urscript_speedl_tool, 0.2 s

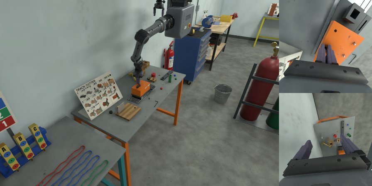R 215 436 2211, 0 100 0, 84 0 -55, 94. L -24 945 1552, -1 100 0, 95 1 -30, 9. Base. Camera 1079, -1 57 82, 100 1 0

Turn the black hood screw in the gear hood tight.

speedl(in_tool([0.000, 0.000, 0.000, 0.00, 0.00, 0.00]), a=5) # right
rq_move(0) # right
speedl(in_tool([0.000, 0.000, 0.000, 0.00, 0.00, 0.00]), a=5) # left
rq_move(208) # left
set_base([0.000, 0.000, 0.00])
